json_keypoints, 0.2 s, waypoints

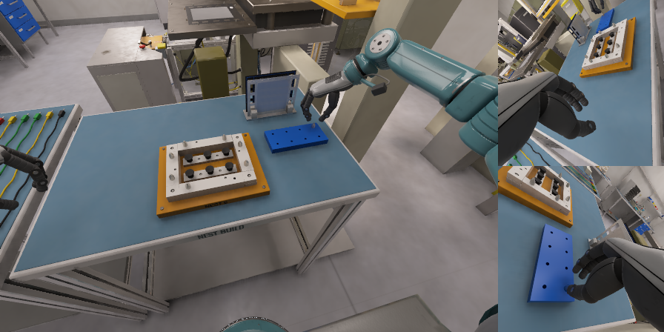R 617 -340 64, 1 2 -100, 49 87 2, 22, tips 15 28 124, 24 65 125, 7 65 125. L 450 320 137, 3 -3 -100, -70 71 -4, 29, tips 15 -25 124, 23 -69 125, 6 -69 126. Base. Head -14 50. Camera 165 -19 444, 62 -16 -77, -24 -97 0
{"right": {"points": [616.4, -342.3, 184.1, 607.1, -357.9, 63.6, 627.5, -321.8, 64.5], "thumb": [15.2, 28.4, 124.4], "index": [24.2, 64.9, 125.2], "middle": [6.8, 64.8, 125.3]}, "left": {"points": [447.3, 323.2, 256.4, 433.0, 337.2, 135.6, 467.7, 302.3, 137.4], "thumb": [15.1, -24.8, 124.4], "index": [23.4, -68.9, 125.1], "middle": [6.3, -69.0, 125.6]}, "base": [0.0, 0.0, 0.000], "head": [-0.243, 0.871]}

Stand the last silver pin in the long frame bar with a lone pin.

{"right": {"points": [617.9, -345.3, 179.5, 608.4, -361.8, 59.2, 629.3, -325.7, 59.8], "thumb": [15.4, 28.2, 124.5], "index": [24.2, 65.0, 125.2]}, "left": {"points": [447.3, 323.4, 256.4, 432.9, 337.4, 135.5, 467.7, 302.4, 137.4], "thumb": [15.3, -24.8, 124.4], "index": [23.6, -69.1, 125.6], "middle": [6.2, -69.1, 125.6]}, "base": [0.1, -0.1, 0.000]}
